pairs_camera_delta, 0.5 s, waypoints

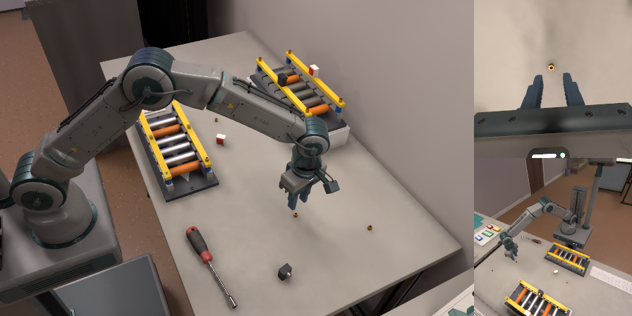R 157 110 970, -2 69 72, -79 43 -43, 30. Base. Camera 843, 1 -69 -72

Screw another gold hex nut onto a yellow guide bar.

position x=+2 y=+37 z=+39 rotation rx=-0.2 ry=+11.0 rz=+10.1 | base forward=+0 left=+0 turn_left=+0.0
